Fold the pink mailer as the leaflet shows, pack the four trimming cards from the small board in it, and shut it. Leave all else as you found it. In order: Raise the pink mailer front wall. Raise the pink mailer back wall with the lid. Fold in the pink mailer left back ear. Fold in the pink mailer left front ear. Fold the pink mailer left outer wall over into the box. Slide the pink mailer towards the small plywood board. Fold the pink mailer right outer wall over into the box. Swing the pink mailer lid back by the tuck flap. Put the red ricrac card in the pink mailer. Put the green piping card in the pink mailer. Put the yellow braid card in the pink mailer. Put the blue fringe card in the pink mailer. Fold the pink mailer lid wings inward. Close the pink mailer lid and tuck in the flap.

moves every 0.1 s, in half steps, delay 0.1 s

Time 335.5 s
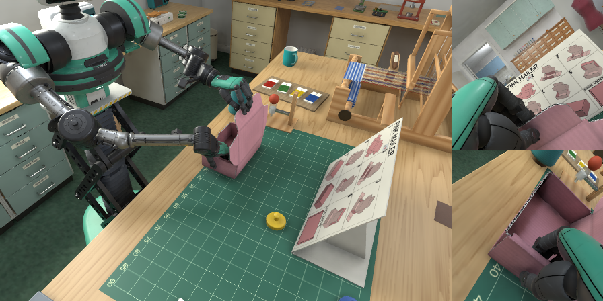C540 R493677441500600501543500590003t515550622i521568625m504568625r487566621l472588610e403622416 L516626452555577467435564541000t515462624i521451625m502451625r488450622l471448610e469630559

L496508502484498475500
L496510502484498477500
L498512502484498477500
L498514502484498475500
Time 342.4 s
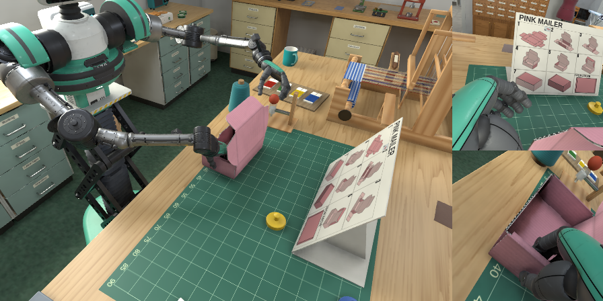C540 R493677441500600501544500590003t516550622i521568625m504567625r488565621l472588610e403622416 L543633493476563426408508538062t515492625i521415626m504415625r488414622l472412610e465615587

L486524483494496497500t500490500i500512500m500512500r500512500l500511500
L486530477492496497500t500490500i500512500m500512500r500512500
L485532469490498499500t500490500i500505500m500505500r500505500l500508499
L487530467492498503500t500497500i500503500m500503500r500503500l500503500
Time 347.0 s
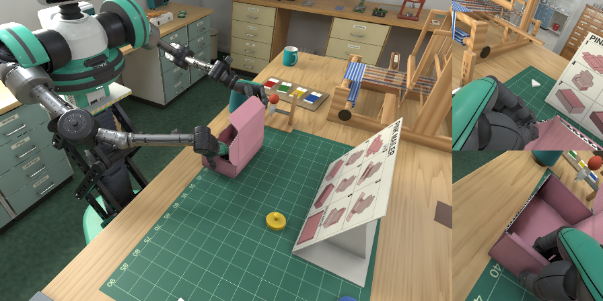C540 R493677441500600501544500590003t516550622i521568625m504567625r488565621l472588610e403622416 L535643484536552423408506461000t515459624i521448626m502447624r487447622l473451610e452638584

L491502493498460504500
L491502491498462504500e498534436
L491502491496462504500
L493502491496462504500
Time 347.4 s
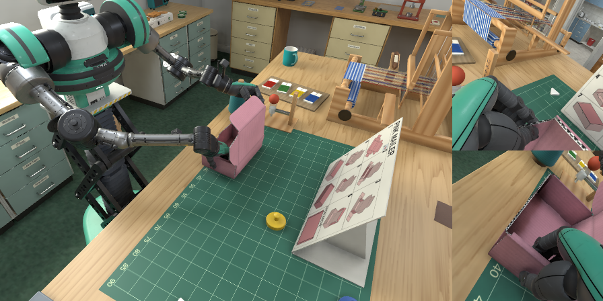C540 R493677441500600501543500590003t516550622i521568625m504567625r488565621l472588610e403622416 L533643483554552433421504439000t515459624i521448626m502447624r487447622l473451610e450646572

L493502491497460506500
L493502489499460506500e507514427
L495502488498462504500
L495502486498462504500
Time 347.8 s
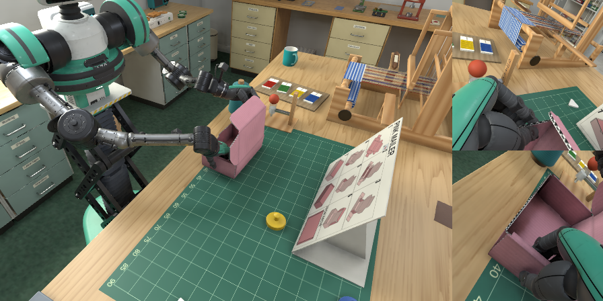C540 R493677441500600501543500590003t516550622i521568625m504567625r488565621l472588610e403622416 L532643482568552449439501421000t515459624i521448626m502447624r487446622l473451610e450650559

L495502488498462504500
L497502488498466504500
L499502490498474504500
L499502494498484502500
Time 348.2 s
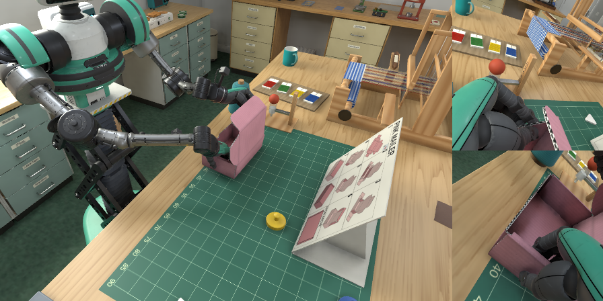C540 R493677441500600501544500590003t516550622i521568625m504567625r488565621l472588610e403622416 L532643480578553465459500409000t515459624i521448626m502447624r487446622l473451610e451651545

hold
hold
hold
L490494505t503473487i499517492m502507496r501504498
L475484512t500495499i500503499m500501500r500501500
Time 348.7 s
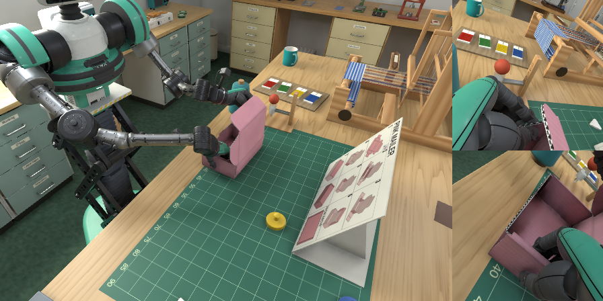C540 R493677441500600501544500590003t516550622i521568625m504567625r488565621l472588610e403622416 L531643480579553469464499407000t515459624i521448626m502447624r487446622l473451610e451650541

L458470524t500501500i501499500m500499500r500499500l500499500
L449460533500502502500t501501500i502499500m499499500r500499500l500498500
L459460538506510503500t501501499i501498500m500499499r500499499l500497500e484512528
Ri499479492m500492497r500492497 L478464540514520505500t501500499i500497500m500498499r500500499l500497500
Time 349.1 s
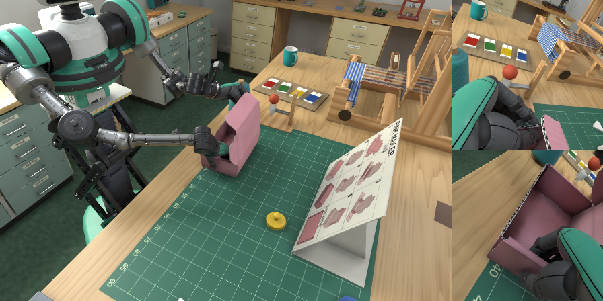C540 R493677441500600501543499590003t515549623i521567625m504568625r488567621l472588610e403622416 L524638484578553468463499407002t513463625i521448626m502445625r487442623l473450610e449652545

L493474537519526506500t502503499i500492500m500493500r501496498l500491500
L501480532519528506500t503507499i500487500m501488501r500491499l500487500
Rr500493498 L504488526521530506500t502513499i500484500m501484501r501486499l500480500
L504488524521530506500t501516500i500483500m502483500r500484500l500481500
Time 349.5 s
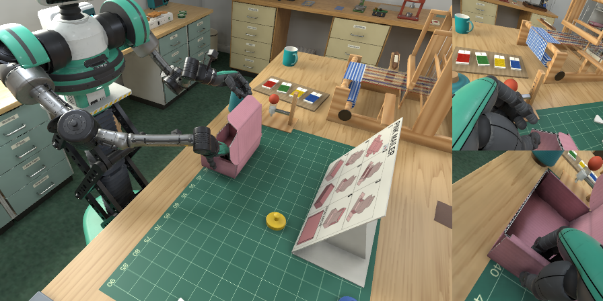C540 R493677441500600501543500590003t515549622i521568625m504568625r488567621l472588610e403622416 L521632491570560462448507415014t514468624i521440626m502438625r487438621l473441610e449652554

L504490522521530506500t500517500i500483500m501482500r501487500l501485500
L504490522519530506500t500514501i500486500m501486500r500487500l500485499
L506492524521530506500t500509500m500493500
L506494526521530506500
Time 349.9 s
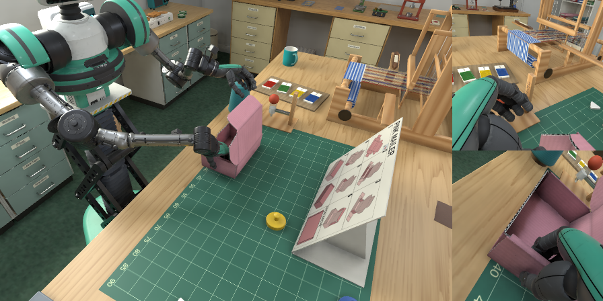C540 R493677441500600501544500590003t515549622i521568625m504568625r488567621l472588610e403622416 L522631495559568458431516429055t515488624i521419626m504417625r488419622l473419610e450650564

L506494526521530506500
L506496526519530506500e503472554
L507496528519530506500
L507496530521530506500
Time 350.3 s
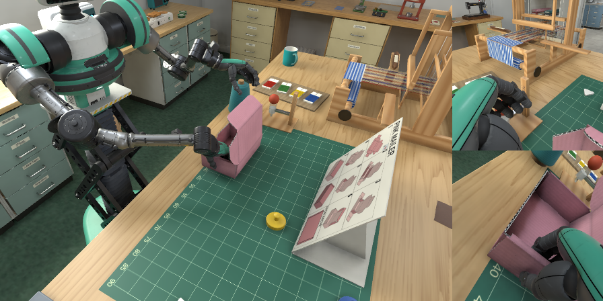C540 R493677441500600501544500590003t515549622i521568625m504568625r488567621l472588610e403622416 L523630500547577457417522448062t515492624i521415626m504415625r487415621l473413609e451645574

L507496531521530506500
L507496531521530506500
L507498531519530506500
L509498531519530506500
